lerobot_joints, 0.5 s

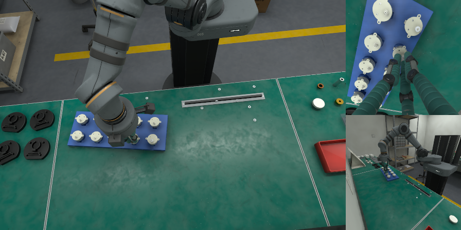R joints 33 0 35 96 -15 57 -16, 518 -305 865, 0 0 -100, 54 84 0, 9. Torso joints 695. Base. Camera 754 -163 1528, -42 0 -91, 10 99 -4
{"j1.pos": 33.3, "j2.pos": 0.5, "j3.pos": 35.1, "j4.pos": 95.9, "j5.pos": -15.3, "j6.pos": 57.2, "j7.pos": -16.4, "grip.pos": 7, "t1.pos": 694.9, "forward.pos": 0.0, "left.pos": 0.0, "turn_left.pos": 0.0}

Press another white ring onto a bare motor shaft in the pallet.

{"j1.pos": 33.2, "j2.pos": 0.5, "j3.pos": 35.5, "j4.pos": 96.1, "j5.pos": -15.1, "j6.pos": 56.5, "j7.pos": -16.2, "grip.pos": 6, "t1.pos": 694.9, "forward.pos": 0.0, "left.pos": 0.0, "turn_left.pos": 0.0}
